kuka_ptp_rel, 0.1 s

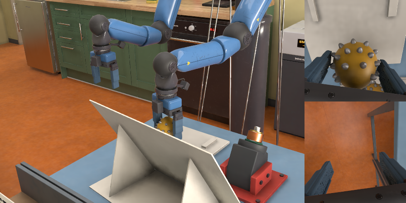R joints 6 20 93 0 -113 -6, 544 -261 928, 0 0 -100, 0 100 0, 94. L joints -11 33 60 0 -92 -3, 625 107 862, 2 0 -100, 25 97 1, 93. Torso joints 725. Camera 1465 814 1449, -68 -62 -40, -65 76 -6

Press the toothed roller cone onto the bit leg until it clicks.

R: PTP_REL {A1 0.01, A2 0.03, A3 -0.08, A4 0.00, A5 0.03, A6 -0.01}
L: PTP_REL {A1 0.28, A2 -0.92, A3 2.69, A4 -0.52, A5 -1.08, A6 -0.35}
L: GRIP(54.0)
